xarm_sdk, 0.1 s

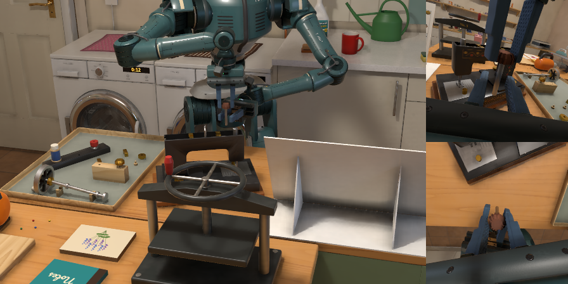R 414 -166 208, 0 0 -100, -33 -94 0, 29. L 412 -164 160, 69 -73 0, -73 -69 -1, 29. Base. Camera 2088 -742 888, -87 27 -42, 31 95 -3
right.set_servo_cartesian([414.0, -166.2, 208.3, 179.9, -0.2, -19.4])
right.set_gripper_position(221)
left.set_servo_cartesian([412.2, -163.8, 160.3, -78.7, -89.6, -147.8])
left.set_gripper_position(225)
base.move(0.0, 0.0, 0.0)

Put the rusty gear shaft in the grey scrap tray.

right.set_servo_cartesian([414.1, -166.4, 208.5, 179.9, -0.2, -19.4])
right.set_gripper_position(0)
left.set_servo_cartesian([415.0, -165.3, 160.3, -85.3, -89.5, -141.3])
